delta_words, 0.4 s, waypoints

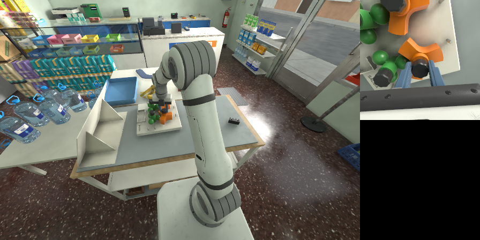R -106 550 577, 0 100 0, 100 0 -3, 31. Base. Camera 678, 0 74 67, 100 0 0

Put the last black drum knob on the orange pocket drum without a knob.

R near 1 cw 56 close 14 B500500500
